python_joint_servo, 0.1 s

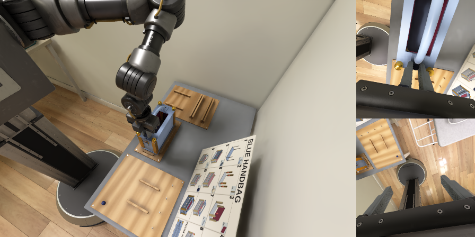R joints 136 27 -95 137 -69 39 -154, 336 -154 456, 0 0 -100, 0 -100 0, 110. L joints 99 39 -124 126 -63 -11 -91, 401 275 155, 0 0 -100, 99 12 0, 14. Torso joints 801. Camera 676 56 735, -29 50 -82, 85 53 2
right.servo_j([2.370, 0.469, -1.650, 2.388, -1.197, 0.685, -2.687])
right.gripper.move(0.110)
left.servo_j([1.720, 0.688, -2.160, 2.207, -1.097, -0.188, -1.588])
left.gripper.move(0.014)
torso.move(0.801)

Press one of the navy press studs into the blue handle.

right.servo_j([2.374, 0.470, -1.649, 2.383, -1.200, 0.692, -2.693])
left.servo_j([1.701, 0.692, -2.144, 2.201, -1.108, -0.198, -1.593])
left.gripper.move(0.000)
torso.move(0.799)
